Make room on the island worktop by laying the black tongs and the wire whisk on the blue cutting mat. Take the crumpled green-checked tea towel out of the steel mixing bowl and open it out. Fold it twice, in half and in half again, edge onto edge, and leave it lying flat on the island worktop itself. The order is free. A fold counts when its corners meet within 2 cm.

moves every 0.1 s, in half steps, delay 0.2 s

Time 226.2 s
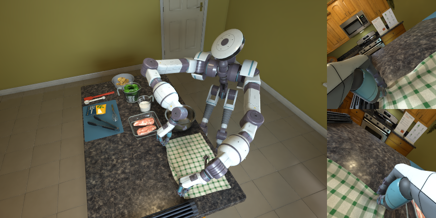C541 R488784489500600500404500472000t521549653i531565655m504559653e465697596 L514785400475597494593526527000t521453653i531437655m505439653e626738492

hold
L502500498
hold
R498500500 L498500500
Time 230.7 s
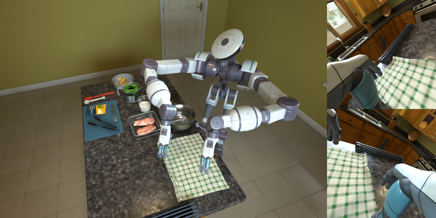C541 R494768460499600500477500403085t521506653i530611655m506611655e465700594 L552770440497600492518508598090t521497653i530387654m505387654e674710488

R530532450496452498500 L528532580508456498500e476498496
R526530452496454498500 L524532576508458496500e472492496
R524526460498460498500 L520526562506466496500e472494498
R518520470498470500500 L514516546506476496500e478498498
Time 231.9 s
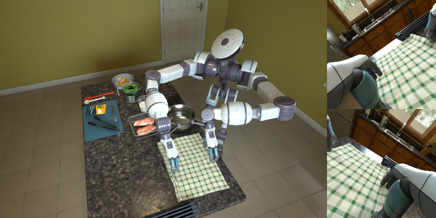C541 R503777445500600498525498403085t521506653i530611655m506611655e471714582 L561779463500600498475502597090t521497653i530387654m505387654e669710488

R498500500
L498500500
hold
hold
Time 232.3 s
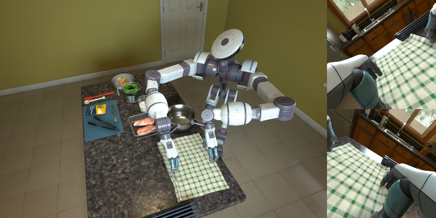C541 R502777445500600498525498403085t521506653i530611655m506611655e471714582 L561779463500600498475502597090t521497653i530387654m505387654e668710488

R500510502 L500510500
R502528504 L500530502
R502542504502500500500 L500546502
R502544502 L498548500
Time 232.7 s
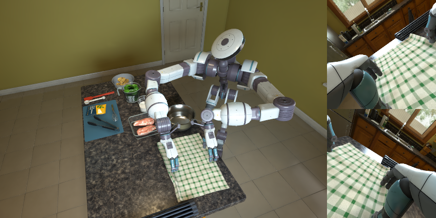C541 R503780446500600498525498403085t521506653i530611655m506611655e470716582 L561783463500600498475502597090t521497653i530387654m505387654e668711487

R500532500 L498536498
R500520500 L500520500
R500510500 L502510502
R502508500 L502508502
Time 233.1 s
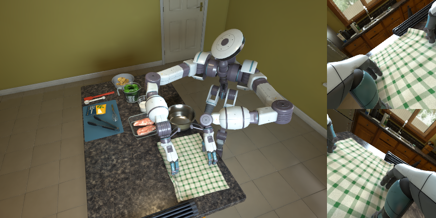C541 R503786446500600499525498403085t521506653i530611655m506611655e470719582 L560789463500600498475502597090t521497653i530387654m505387654e667716487

R500510500 L500508500
R500510500 L500510498
R500512500
hold
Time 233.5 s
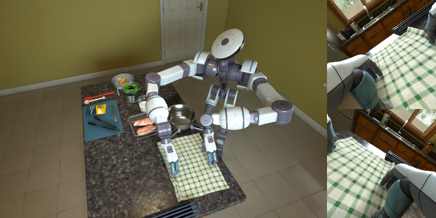C541 R503787446500600498525498403085t521506653i530611655m506611654e470720582 L561790463500600499475501597090t521497653i530387654m505387654e667716487

Rt501499500
L500510500
Rt501505500i500497500m500497500 Lt500495500i500505500m500504500
Rt501506500i500495500m500495500 Lt500494500i500506500m500505500
Lt500494500i500506500m500505500
Rt500506500i500495500m500495500 Lt500494500i500506500m500505500
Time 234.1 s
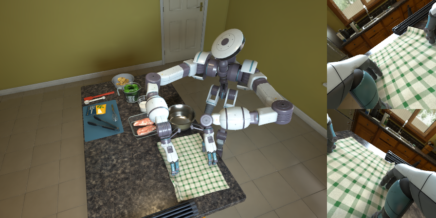C541 R503787446500600498525498403080t521507653i530607655m506608654e470720581 L561790463500600499475501597084t522495653i530392654m505390654e668717487

Rt500506500i500495500m500495500 Lt500494500i500506500m500505500
R498514498t500506500i500495500m500495500 Lt500493500i500506500m500505500
Rt501506500i500495500m500495500 Li500505500m500505500
R498512498t501506500i500495500m500495500 Lt500493500i500505500m500505500
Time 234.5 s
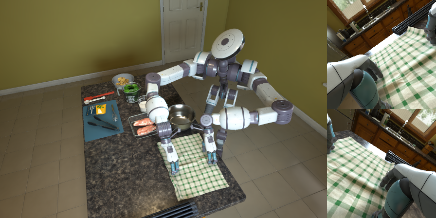C541 R503787446500600498525498403073t521510653i530603655m506603654e470720581 L561790463500600499475501597076t521493653i530398654m505395654e668717487

Ri500495500m500495500 Li500505500m500505500
Rt500506500i500495500m500495500 Lt500493500i500505500m500505500
Rt500506500i500495500m500495500 Li500505500m500504500
Ri500495500m500495500 Lt500493500i500505500m500504500
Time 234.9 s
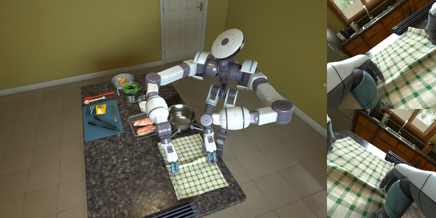C541 R503787446500600498525498403064t521513653i530598655m506598654e471720581 L561790463500600499475501597066t521489653i530404654m505401654e668717487

Rt500505501i500495500m500496501 Li500505500m500504500
Rt500505501i500495500m500496501 Lt500494500i500505500m500504500
Rt500505500i500495500m500495500 Lt500494501i500504500m500504501
Rt500505500i500495500m500494500 Li500504500m500504501
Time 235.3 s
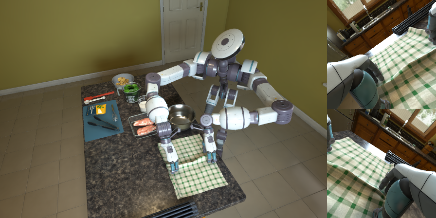C541 R503787446500600498525498403055t521517653i530592655m506592655e470720581 L561790463500600499475501597056t521484653i530410654m506406654e668717487

Rt500506500i500495500m500494500 Lt501494500i500505500m500504500
Rt500506500i500495500m500495500 Lt501494500m500505500
Rt500506500i500495500m500495500 Lt501494500i500505500m500505500
Rt500506500i500495500m500495500 L500510496t500494500i500505500m500505500
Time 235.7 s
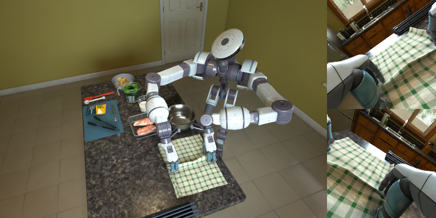C541 R503787446500600499525499403046t521520653i530587655m506586655e471720581 L561790463500600499475501597049t521482653i530414655m506411654e668717487

Rt500506500i500495500m500495500 Lt500494500i500505500m500505500
Rt500507500i500494500m500495500 Lt500494500i500505500m500505500
Rt500507500i500494500m500495500 Lt500494500i500505500m500505500
Rt500507500i500494500m500495500 Lt500493500i500505500m500505500
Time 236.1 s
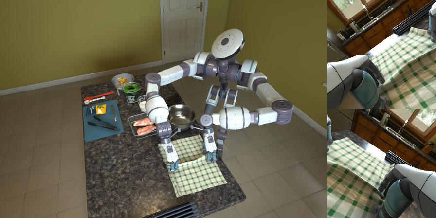C541 R503787446500600499525499403036t521524654i530581655m506580655e471720581 L561790463500600499475501597040t521478653i530420655m506417654e668717487

R500512498t500508500i500494500m500495500 Lt500493500i500505500m500505500
Rt500508500i500494500m500495500 Lt501493500i500505500m500505500
Rt500508500i500494500m500495500 Lt501492500i500505500m500505500
R498514498t500508500i500493500m500495500 Lt501492500i500505500m500505500
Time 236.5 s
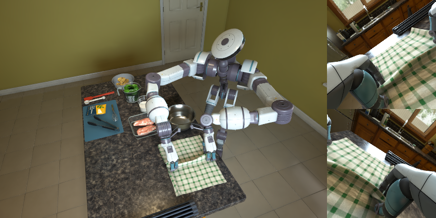C541 R503787446500600499525499403022t521531654i530574655m506573655e471720581 L561789463500600499475501597029t521474654i530426655m506423655e668717487

Rt500509499i500493499m500494499 L500510496498500498500t500492500i500506500m500505500
Rt500509499i500492499m500494500 Lt500491500i500506500m500505500
R498512498t500509499i500493499m500495500 L500512496t500491499i500506500m500505500
Rt500503499i500494499m500495500 Lt500491499i500506499m500505500
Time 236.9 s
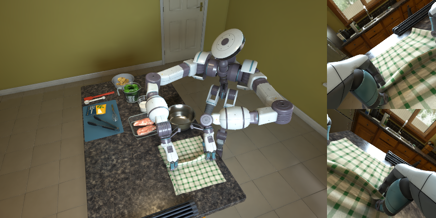C541 R503787446500600498525498403008t521538654i530566655m506566655e470720581 L561789463500600499475501597014t521466654i530433655m506430655e667716487

R498514498t500505499i500497499m500499499 Lt500491499i500506499m500506500
Rt502518495i499489496m500495498 L500510498t500496499m500506500
Rt503532489i499481492m501491495 Li500502500m500506500
Rt505540483i498475488m501488494 Lt501487497i499506498m500503498
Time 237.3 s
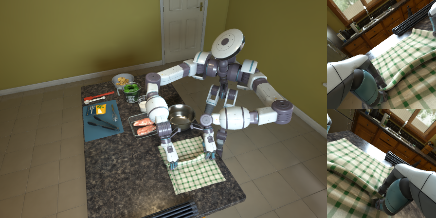C541 R503787446500600498525498403003t522540654i530564655m506564654e470720582 L561789463500600498475502597006t521463654i530438655m505436655e667716487

Rt504540483 Lt503473492i499515494m501506496
R498512500i493478489m501488494 Lt504461486i498522490m501509494
Ri496476488m501488494 L502510498t505461484i498524488m501511494
Rt504540483i497475488m501487494
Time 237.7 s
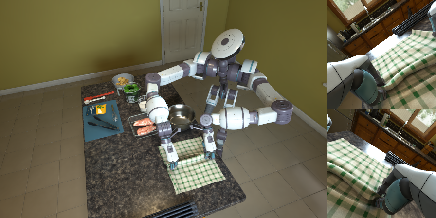C541 R503787446500600498525498403001t522542654i531563655m506563654e470720582 L560789463500600498475502597000t521459653i531440654m506438654e667716487

Lt505461483m501511494
Ri498474488 Lm502512494
Rt505541482i497474487
Ri498474487m503487493 Lt505461484
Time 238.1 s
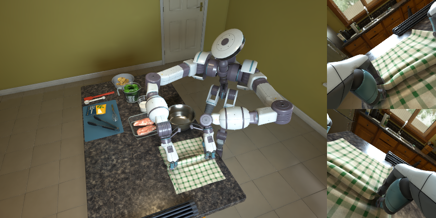C541 R503787446501600498525498403001t521541654i530562655m504562654e470720582 L560789463500600498475502597000t521458653i529439654m505438654e667716487

Rt505542482i498474487
hold
Lt505461483
hold
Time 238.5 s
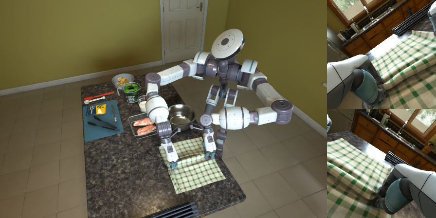C541 R503787446501600498525498403001t522541654i530562655m511562654e470720582 L560789463500600498475502597000t521458653i530439654m508438654e667716487

hold
R498508500 L500502498
R498498502 L498492498
R500482502 L498476500
R500464502 L498460502
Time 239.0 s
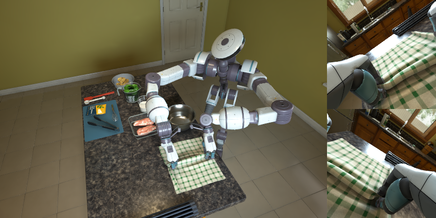C541 R503786446500600498525498403000t522541654i530562655m511562654e470720582 L560788463501600498475502597000t521457653i530439654m508438654e667716487

R502446502 L498446502e502468502
R502438502e500470506 L500438502
R500436502e502466504 L500434502
R498430498e504460502 L498432498e504472504
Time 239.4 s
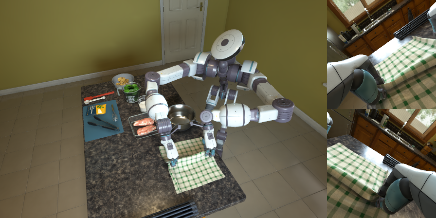C541 R503778447500600499525499403000t522541654i530562655m511562654e470717583 L560779463501600498475502597000t521457653i529439654m508438654e667711487

R500450502e504476498 L502450502e504488502
R500456498e500476500 L500456498e500480504
R500468498e500484500 L500468498e498480504
R500478500 L500478500e498490502
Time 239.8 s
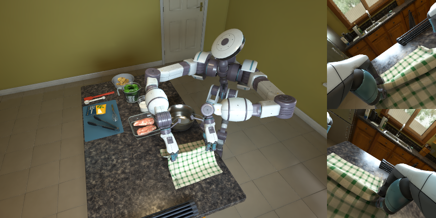C541 R503764447500600498525498403000t522541654i530562655m511562654e470710583 L560766463501600498475502597000t521457653i529439654m508438654e668705488

R500488500 L500488502
hold
hold
hold
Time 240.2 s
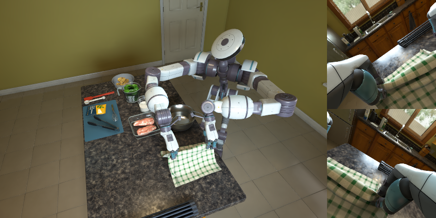C541 R503762447500600498525498403000t522541654i530562655m511562654e471708583 L560764463501600498475502597000t521457653i529439654m508438654e668704489

hold
L500500500
R500498500 L500498500
R502490500 L498492500
R502478500 L496480500
R502460500 L496462500500502500500
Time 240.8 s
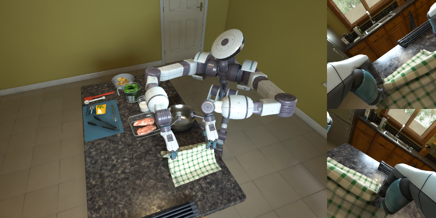C541 R503761447500600498525498403000t522541654i530562655m511562654e471708583 L560763463501600498475502597000t521457653i529439654m508438654e668703489

R502444500 L500444500
R504432504498502500500e504466504 L506432500500502500500e508466508
R508430510500506500500e504458510 L512430498500506500500e516462510
R514430518500512500500e500454518 L520432496500512500500
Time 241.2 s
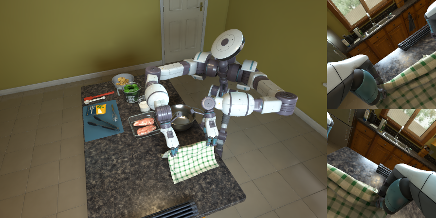C541 R504751447501600498525498403000t522541654i530562655m511562654e471704583 L560753463501600498476502597000t521457653i529439654m508438654e668699490

R522436526500518500500e498452522 L530440492500518500500
R532452536500526500500e496448528 L540452486500524500500
R540470546502530500500e496446534 L550470484502530500500
R550484554500536500500 L556484480502536500500
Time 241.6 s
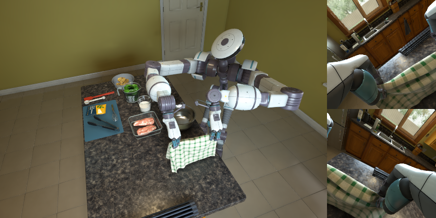C541 R508738452501600498512498401000t522541654i530562655m511562654e471694588 L565740461501600498488502599000t521457653i529439654m508438654e677694492

R558494558500540500500 L560496476500542500500
R566500562502542500500 L560502476500544500500
R568500562502542500500e520446508 L556500476500544502500
R572500562502544500500e526444502 L552500476500542502500
